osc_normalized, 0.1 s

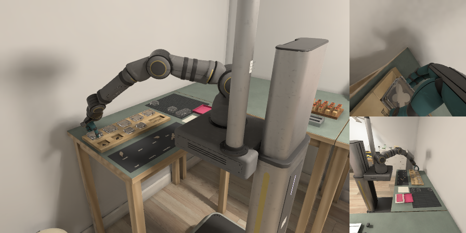R 584 301 33, 2 -15 -99, 100 -1 2, 52, tips 13 7 104, 17 71 105, 4 71 105. Base. Camera -368 748 584, 62 -65 -44, -73 -68 -2

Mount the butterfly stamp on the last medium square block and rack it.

[0.000, -0.007, -0.006, 0.027, 0.002, 0.000, 0.09, 0.000, 0.000, 0.000, 0.000, 0.000, 0.000, 0.000, 0.000, 0.000, 0.000, 0.000, 0.000]
